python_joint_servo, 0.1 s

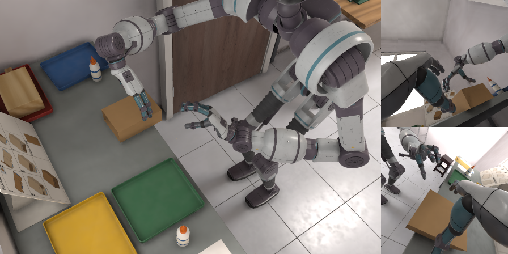R joints 60 45 -26 110 88 -94 -53, 610 -223 883, 1 -3 -100, -10 99 -3, 119, tips 21 -42 132, 30 157 132, 6 158 133. L joints 4 18 -31 123 1 25 1, 453 -72 863, 79 -59 -14, -12 8 -99, 106, tips 22 5 153, 30 -121 155, 5 -121 154. Torso joints 425. Base. Camera 915 700 2030, -31 -50 -81, -87 49 3
right.servo_j([1.051, 0.793, -0.449, 1.915, 1.531, -1.634, -0.928])
right.gripper.move(0.119)
right.move_thumb(0.021, -0.042, 0.132)
right.move_index(0.030, 0.157, 0.132)
right.move_middle(0.006, 0.158, 0.133)
left.servo_j([0.077, 0.320, -0.548, 2.145, 0.019, 0.445, 0.024])
left.gripper.move(0.106)
left.move_thumb(0.022, 0.005, 0.153)
left.move_index(0.030, -0.121, 0.155)
left.move_middle(0.005, -0.121, 0.154)
torso.move(0.425)
base.move(0.000, 0.000, 0.000)

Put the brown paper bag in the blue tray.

right.servo_j([1.030, 0.787, -0.461, 1.900, 1.512, -1.615, -0.962])
right.move_thumb(0.021, -0.041, 0.133)
right.move_index(0.030, 0.157, 0.133)
right.move_middle(0.006, 0.158, 0.134)
left.gripper.move(0.105)
left.move_index(0.030, -0.122, 0.154)
left.move_middle(0.006, -0.122, 0.154)
